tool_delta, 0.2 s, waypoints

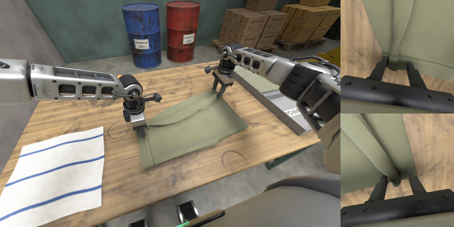R 251 436 540, -1 100 3, -30 -3 95, 48. L -118 439 302, 0 100 0, 30 0 -96, 48. Base. Head -17 49. Camera 472, 0 75 66, 100 0 0

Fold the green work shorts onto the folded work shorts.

R500509499495501500506 L500492501500500500505
